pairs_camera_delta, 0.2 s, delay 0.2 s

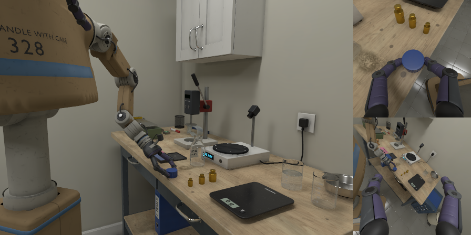R -131 -222 489, 45 34 82, 88 -30 -36, 126, tips 0 -74 146, 0 74 147. L -24 219 970, 67 70 -25, -46 13 -88, 42, tips 0 32 147, 0 -27 148. Camera 380, 1 -99 -15

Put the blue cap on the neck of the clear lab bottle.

R: position x=+0 y=+0 z=+0 rotation rx=+0.0 ry=+0.0 rz=-0.1 | L: position x=+10 y=-60 z=+13 rotation rx=+0.0 ry=-1.9 rz=-0.2 grip=-17 thumb thumb_x=+0 thumb_y=-28 thumb_z=-11 index index_x=+0 index_y=+44 index_z=-23
